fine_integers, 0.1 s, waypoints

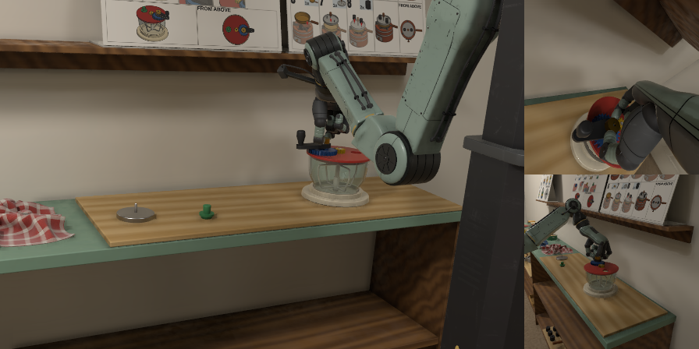R 591 -53 970, 0 0 -100, 63 -78 0, 12, tips 22 34 128, 23 78 131, 8 53 78, -13 49 70. Camera -775 794 1303, 86 -43 -25, -43 -90 7
59103,-5306,97044,-29592,-10478,20,1221,2192,3407,12849,2336,7815,13056,838,5261,7783,-1315,4928,6995

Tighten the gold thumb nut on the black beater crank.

59145,-5506,97035,-26206,-17295,36,1811,2200,2877,12956,2339,8219,13051,837,5252,7733,-1319,4932,6939
